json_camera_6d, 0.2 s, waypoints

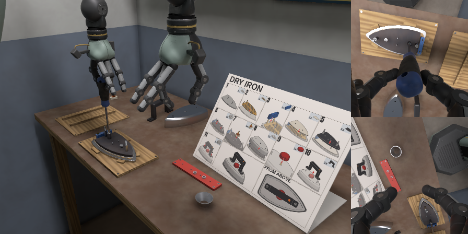R 13 -39 657, 1 90 43, -90 19 -39, 36, tips 0 -28 145, 23 102 130, 0 26 146, -23 102 129. L -236 -108 963, 1 90 43, -72 -29 62, 27, tips 0 23 144, 23 -89 140, 0 -21 146, -23 -79 145. Base. Camera 550, -1 -90 -43
{"right": {"position": [0.013, -0.039, 0.657], "rotation": [0.436, 0.385, -0.814, -0.900, 0.194, -0.390], "gripper": 0.036, "thumb": [0.000, -0.028, 0.145], "index": [0.023, 0.102, 0.130], "middle": [0.000, 0.026, 0.146], "ring": [-0.023, 0.102, 0.129]}, "left": {"position": [-0.236, -0.108, 0.963], "rotation": [-0.689, 0.315, -0.653, -0.725, -0.292, 0.624], "gripper": 0.027, "thumb": [0.000, 0.023, 0.144], "index": [0.023, -0.089, 0.140], "middle": [0.000, -0.021, 0.146], "ring": [-0.023, -0.079, 0.145]}, "base": [0.000, 0.000, 0.000]}

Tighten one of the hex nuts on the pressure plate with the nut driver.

{"right": {"position": [0.014, -0.038, 0.657], "rotation": [0.436, 0.383, -0.815, -0.900, 0.194, -0.390], "gripper": 0.036, "thumb": [0.000, -0.028, 0.145], "index": [0.023, 0.102, 0.129], "middle": [0.000, 0.026, 0.146], "ring": [-0.023, 0.103, 0.129]}, "left": {"position": [-0.237, -0.108, 0.963], "rotation": [-0.946, 0.144, -0.291, -0.325, -0.405, 0.855], "gripper": 0.012, "thumb": [0.000, -0.005, 0.131], "index": [0.023, -0.090, 0.140], "middle": [0.000, 0.020, 0.123], "ring": [-0.023, -0.078, 0.145]}, "base": [0.000, 0.000, 0.000]}
